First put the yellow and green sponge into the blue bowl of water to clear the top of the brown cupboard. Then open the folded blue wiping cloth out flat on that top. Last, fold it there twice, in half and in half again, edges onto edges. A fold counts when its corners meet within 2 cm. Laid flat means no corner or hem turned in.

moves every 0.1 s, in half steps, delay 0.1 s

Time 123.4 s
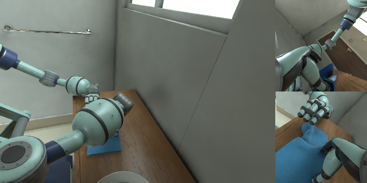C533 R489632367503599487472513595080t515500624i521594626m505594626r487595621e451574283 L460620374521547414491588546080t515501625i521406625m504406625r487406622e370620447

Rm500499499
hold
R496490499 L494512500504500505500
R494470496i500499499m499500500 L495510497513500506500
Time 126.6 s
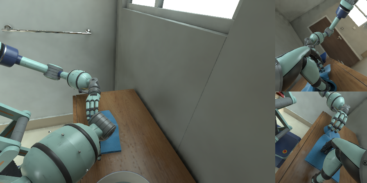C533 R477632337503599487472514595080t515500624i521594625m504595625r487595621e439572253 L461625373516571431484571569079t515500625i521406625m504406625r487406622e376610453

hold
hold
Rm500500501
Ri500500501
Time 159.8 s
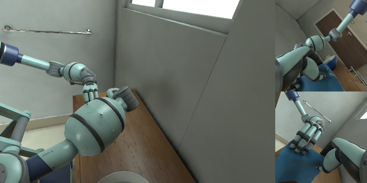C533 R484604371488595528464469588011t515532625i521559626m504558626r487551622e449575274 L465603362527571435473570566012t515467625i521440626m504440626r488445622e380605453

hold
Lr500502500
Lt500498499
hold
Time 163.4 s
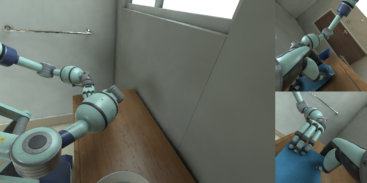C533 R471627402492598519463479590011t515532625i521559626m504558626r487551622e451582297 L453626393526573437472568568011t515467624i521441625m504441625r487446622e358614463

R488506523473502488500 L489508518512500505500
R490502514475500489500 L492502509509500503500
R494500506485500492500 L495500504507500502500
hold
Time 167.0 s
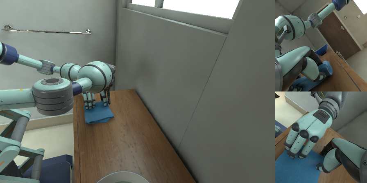C533 R470629406516591462465542584011t515532625i521558626m504557625r487551622e448563328 L451628397523579443470561573012t515468625i521441625m504441625r487446622e356611467

hold
hold
Rt500503499i500498500m500499500r500501500 L499496496512500505500
R495500497498500501500t500498499i500504500m500505500r500509501 L498496494525500511500
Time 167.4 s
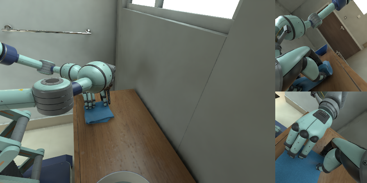C533 R470629406516591462465542584011t515532625i521558626m504557625r487551622e448563328 L451628397523579444470561574012t515468625i521441625m504441625r487446622e356611467

Rt500492500i500511500m500513500r500514501 L501494496533500512500
R497500497497500499500t500489499i500514499m500514499r500517500 L499496496536500514500t500495499
R497498499494500496500i500512499m500511500r501511499 L501494496536498514500i500502500
R496498499490500495500i500506500r500510499 L501494496536498514500
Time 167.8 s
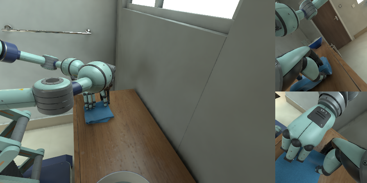C533 R470629406516590460466543583032t515523624i521570625m504570625r487566622e447563329 L451628396514592464465539586011t515468625i521441625m504441625r487446622e362602470

R494500500486500494500t500498500i500502500r500506500 L499496498531500511500e548458491
R494502500483500493500 L499496498524500509500t500496499
R496500499486500494500
R495498497490500495500 L497498499505500503500t500497499
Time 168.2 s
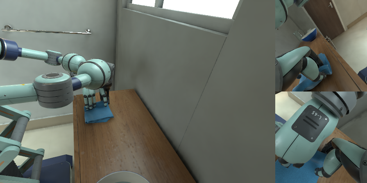C533 R469630406520585451468553578039t515520624i521574625m504573625r487574622e445562334 L451627397507598483463518591011t515468625i521441626m504441625r487446622e370593470

R495498497
hold
hold
hold
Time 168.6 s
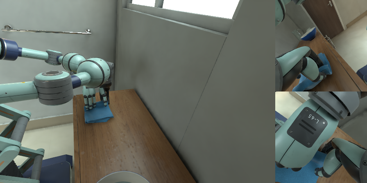C533 R469629406521583448468556577039t515520624i521574625m504573625r487574622e444562337 L451628397506599484463517591012t515468625i521442626m504442625r487446622e371592470

R495498497 L497498499
hold
hold
hold
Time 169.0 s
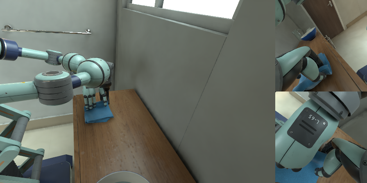C533 R469630406521583448468556577039t515520624i521574625m504573625r487574622e444562337 L451628397506599484463517591011t515468625i521442626m504442625r487446622e371592470

hold
hold
hold
hold
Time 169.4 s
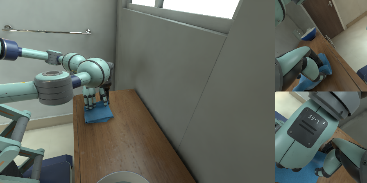C533 R469630406521583448468556577039t515520624i521574625m504573625r487574622e444562337 L451628397506599484463517591011t515468625i521442626m504442625r487446622e371592470

hold
hold
R499482490 L499484492
R502464480 L505466482
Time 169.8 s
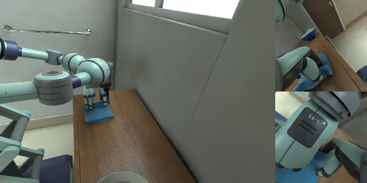C533 R469629406521583448468556577039t515520624i521574625m504573625r487574622e444562337 L451627397506599484463517591011t515468625i521442626m504442625r487446622e371592470

R507446470 L509446470
R511436461 L513436462
R514428453 L517432455
R517426448e508468472 L519430450
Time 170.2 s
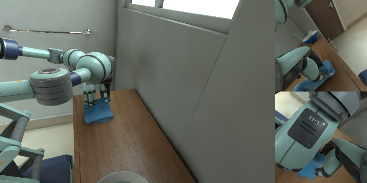C533 R472618400522583448468556577039t515520624i521574625m504573625r487574622e447557331 L454616390506599484463517591011t515468625i521442626m504441625r487446622e376588467

R518432446e506468473 L520434445
R518438444 L520438445499498498500i500501500e550470459
R516446446 L517448448e544470461
R514454453 L515454455
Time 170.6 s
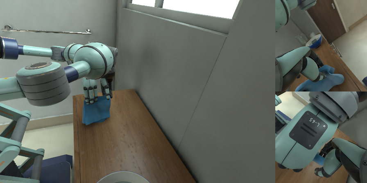C533 R477604389522583449468556577039t515520624i521574625m504573625r487574622e449548320 L458603379506598484463517591011t515468625i521441626m504441625r487447622e386581461

R510466465 L509468463
R505478475 L507478475
R502488487 L503488489
L499494496
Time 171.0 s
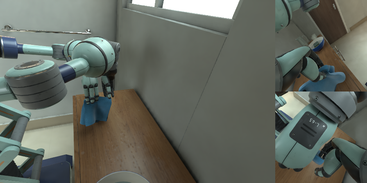C533 R479598382521583448468556577039t515520624i521574625m504573625r487574622e450544313 L461597372506598484463517591011t515468625i521441626m504441625r487447622e391576456

hold
hold
hold
hold
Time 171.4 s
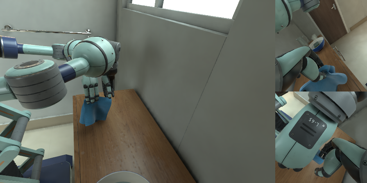C533 R479598382521583448468556577039t515520624i521574625m504573625r487574622e450544313 L461597372506598484463518591011t515468625i521441626m504441625r487447622e392576455

hold
hold
hold
hold
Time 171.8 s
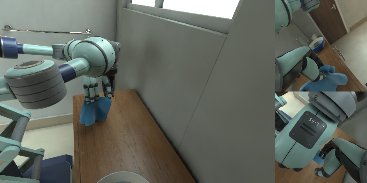C533 R479598382521583448468556577039t515520624i521574625m504573625r487574622e450544313 L461597372506598484463518591011t515468625i521441626m504441625r487447622e392576455

hold
hold
hold
hold
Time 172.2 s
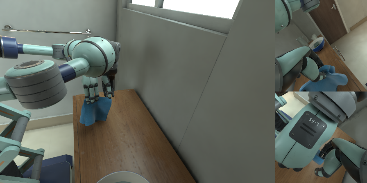C533 R479598382521583448468556577039t515520624i521574625m504573625r487574622e450544313 L461597372506598484463518591011t515468625i521441626m504441625r487447622e392576455

hold
hold
hold
hold
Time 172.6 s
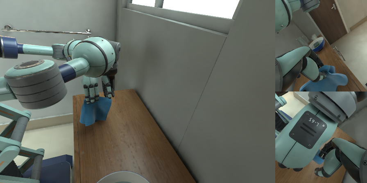C533 R479598382521583448468556577039t515520624i521574625m504573625r487574622e450544313 L461597372506598484463518591011t515468625i521441626m504441625r487447622e392576455

hold
hold
hold
hold
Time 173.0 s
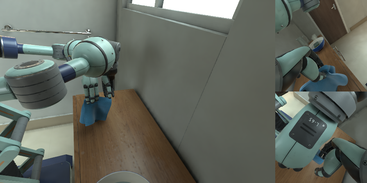C533 R479598382521583448468556577039t515520624i521574625m504573625r487574622e450544313 L461597372506598484463518591011t515468625i521441626m504441625r487447622e392576455

hold
hold
hold
hold
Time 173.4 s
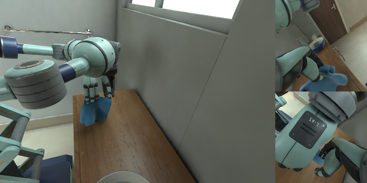C533 R479598382521583448468556577039t515520624i521574625m504573625r487574622e450544313 L461597372506598484463518591011t515468625i521441626m504441625r487447622e392576455

hold
hold
R497500497508504512500
R498504494518506524500
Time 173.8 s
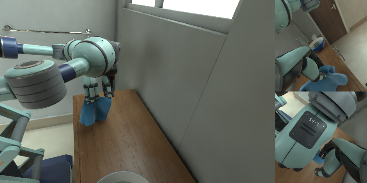C533 R479598382521583449468555577039t515520624i521574625m504573625r487574622e450544313 L461597372506598484463518591011t515468625i521441626m504441625r487447622e392576455

R499510492522508529500
R495516491522508531500
R493520492522508531500
R491524492522508531500
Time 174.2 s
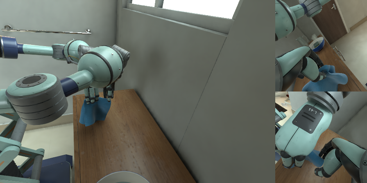C533 R478601382499592462463535586039t515520624i521574625m504573625r487574622e452551309 L461597372506598484463518591011t515468625i521441626m504441625r487447622e392576455

R493524492522508529500
R493522492519506525500
R496512495511504515500
hold
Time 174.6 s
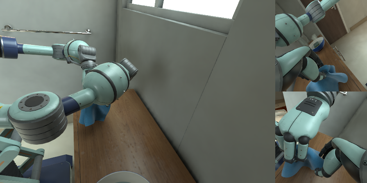C533 R477606381479595476463515592039t515520624i521574625m504573625r487574622e453560304 L461597372506598484463518591011t515468625i521441626m504441625r487447622e392576455

hold
hold
R495498497
hold
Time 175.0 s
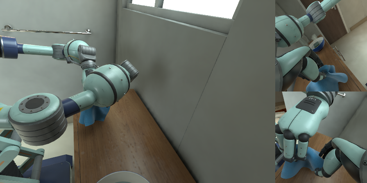C533 R477606381478595476463514592039t515520624i521574625m504573625r487574622e453561303 L461597372506598484463518591011t515468625i521441626m504441625r487447622e392576455

hold
hold
hold
hold
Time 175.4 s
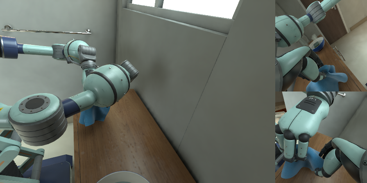C533 R477606381478595476463514592039t515520624i521574625m504573625r487574622e453561303 L461597372506598484463518591011t515468625i521441626m504441625r487447622e392576455

hold
hold
hold
R495498497501500504500t500498500i500502500m500502500r500502500
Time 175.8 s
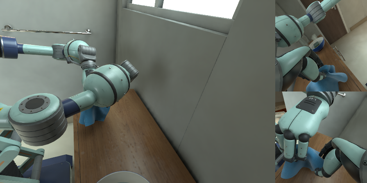C533 R477606381478595476463514592039t515520624i521574625m504573625r487574622e453561303 L461597372506598484463518591011t515468625i521441626m504441625r487447622e392576455

R495498497501500508500t500495500i500505500m500506500r500506500
R495500497502500512500t500491500i500508500m500509500r500509500
R492502496500500513500t500492500i500508500m500508500r500508500
R489508491500502513500i500505500
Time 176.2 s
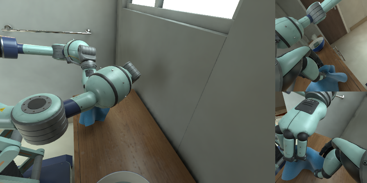C533 R477606381472593477462511592052t515514624i521580625m504580625r487581622e453562305 L461597372506598484463518591011t515468625i521441626m504441625r487447622e392576455

R484510488500502513500
R481510487500502513500
R482506491501500510500
R488504495
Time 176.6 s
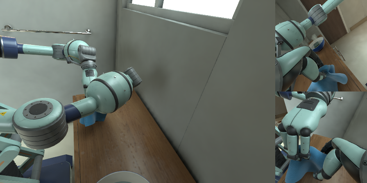C533 R474608379463590477462508592058t515510624i521583625m504583625r487584622e453565304 L461597372506598484463518591011t515468625i521441626m504441625r487447622e392576455

hold
hold
hold
hold
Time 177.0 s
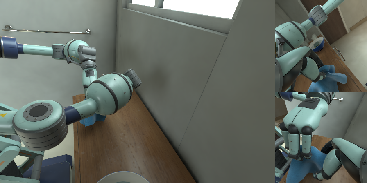C533 R473609379462590477462507592058t515510624i521583625m504583625r487584622e453566304 L461597372506598484463518591011t515468625i521441626m504441625r487447622e392576455

hold
hold
hold
hold
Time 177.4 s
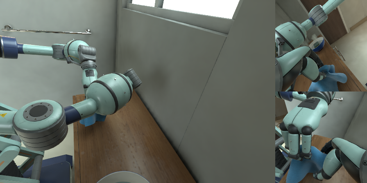C533 R473609379462590477462507592058t515510624i521583625m504583625r487584622e453566304 L461597372506598484463518591011t515468625i521441626m504441625r487447622e392576455

hold
hold
hold
hold
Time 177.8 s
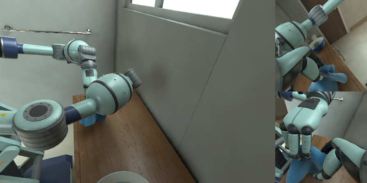C533 R473609379462590477462507592058t515510624i521583625m504583625r487584622e453566304 L461597372506598484463518591011t515468625i521441626m504441625r487447622e392576455

hold
hold
hold
hold
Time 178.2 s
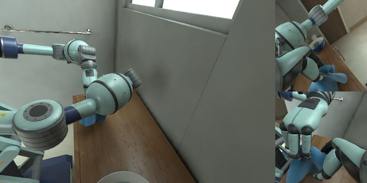C533 R473609379462590477462507592058t515510624i521583625m504583625r487584622e453566304 L461597372506598484463518591011t515468625i521441626m504441625r487447622e392576455

hold
hold
hold
hold
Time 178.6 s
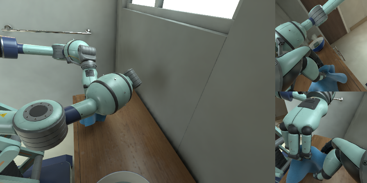C533 R473609379462590477462507592058t515510624i521583625m504583625r487584622e453566304 L461597372506598484463518591011t515468625i521441626m504441625r487447622e392576455

hold
hold
Rt500505500i500497500m500497500r500497500
Rt500508500i500493500m500493500r500493500
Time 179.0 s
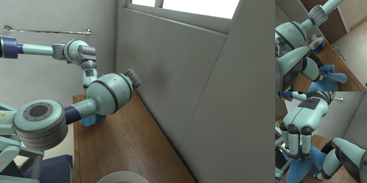C533 R473609379462590477462507592058t515511624i521583625m504583625r487584622e453566304 L461597372506598484463518591011t515468625i521441626m504441625r487447622e392576455

Rt500511500i500490500m500490500r500490500
Rt500511500i500489500m500489500r500489500
Rt500510500i500489500m500489500r500489500
Rt500509500i500489500m500489500r500489500
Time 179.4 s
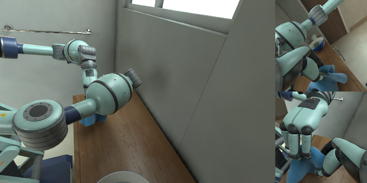C533 R473609379462590477462507592034t515523624i521572625m504572626r487572622e453566304 L461597372506598484463518591011t515468625i521441626m504441625r487447622e392576455

Rt500510500i500489500m500489500r500489500
Rt500509500i500494500m500494500r500494500
Rt500504500i500494500m500495500r500495500
Rt501505500
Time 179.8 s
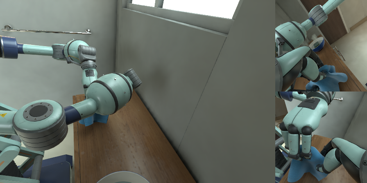C533 R473609379462590477462507592014t514532625i521561626m504561626r487561622e453566304 L461597372506598484463518591011t515468625i521441626m504441625r487447622e392576455

Rt502513496i500491497m500495498r500495500
Rt503526490i499485494m500491496r500493500
hold
Rt502517494i499490497m500494498r500496499
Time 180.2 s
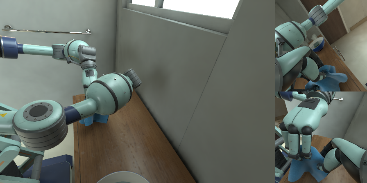C533 R473609379462590477462507592007t514535624i521557625m504558625r487554622e453566304 L461597372506598484463518591011t515468625i521441626m504441625r487447622e392576455

Rt502514495i500492497
Rt502511497i500493498m501495499
Rt502509498i500494499m501496499
Rt501507498i500496499m500497499
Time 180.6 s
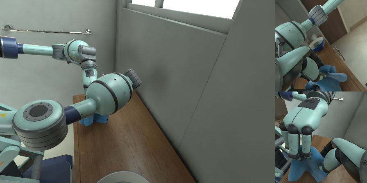C533 R473609379462590477462507592008t514534625i521558625m504558626r487552621e453566304 L461597372506598484463518591011t515468625i521441626m504441625r487447622e392576455

Rt501507498r500499500
Rt501506498i500496499
Rt501506499m500497499
Rt501505499i500497499
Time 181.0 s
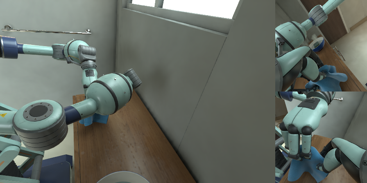C533 R473609379462590477462507592010t515533625i521558626m504558626r487551621e453566304 L461597372506598484463518591011t515468625i521441626m504441625r487447622e392576455

hold
hold
Rt500505499
hold
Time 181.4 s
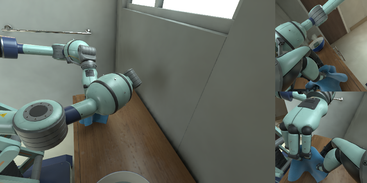C533 R473609379462590477462507592010t515532625i521558626m504557626r487551621e453566304 L461597372506598484463518591011t515468625i521441626m504441625r487447622e392576455

hold
hold
R497496497501500497500
R500492500501500491500e499490521
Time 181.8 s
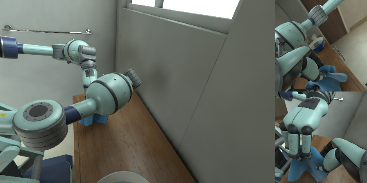C533 R473609379462590477462507592010t515532625i521558626m504557626r487551621e453566304 L461597372506598484463518591011t515468625i521441626m504441625r487447622e392576455

R503486501505500482500
R505480503507498475500
R508474504507498470500
R508474504507496468500
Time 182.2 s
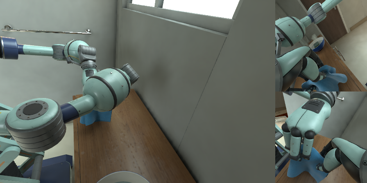C533 R475606380475595480462509592010t515532625i521558626m504557626r487551621e453563301 L461597372506598484463518591011t515468625i521441626m504441625r487447622e392577455

R505474503509496468500
R503474501509498470500t500505499
R503476501506498473500m500499500
R500482500504498480500
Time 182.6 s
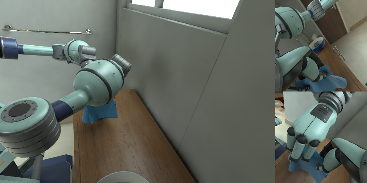C533 R478601381498599486463513592010t515532625i521558626m504557625r487551621e453558295 L461597372506598484463518591011t514468624i521441626m504441625r487447622e392577455

R500488500503498489500
Rr500499500
hold
hold
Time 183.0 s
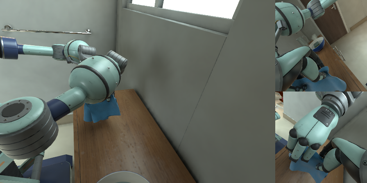C533 R479599381505599487462514592010t515532625i522558626m504557626r487550621e453556293 L461597372506598484463518591011t514467624i521441626m504442625r487447622e392576455

R496498499
hold
hold
hold
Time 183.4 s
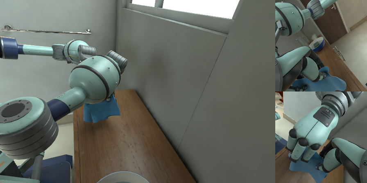C533 R478599381505599487462514592010t515532625i522558626m504557626r487550621e453556293 L461597372506598484463518591011t514467624i521441626m504442625r487447622e392576455

hold
hold
hold
hold
